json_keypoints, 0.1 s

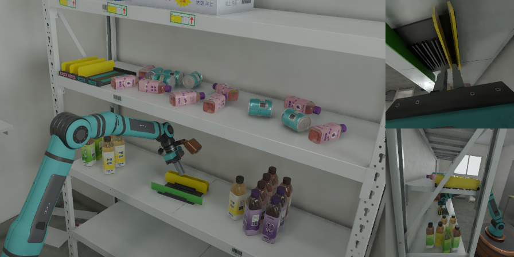R 849 -327 89, -3 -50 -87, 100 -7 0, 13. Base. Camera -661 -961 1043, 85 33 -40, 38 -92 5
{"arm": {"points": [853.6, -266.6, 193.1, 832.9, -325.4, 89.2, 866.0, -327.7, 89.2]}, "base": [0.0, 0.0, 0.000]}

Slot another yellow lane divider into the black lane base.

{"arm": {"points": [855.1, -266.4, 174.8, 834.4, -325.2, 70.9, 867.4, -327.5, 70.9]}, "base": [0.0, -0.1, 0.000]}
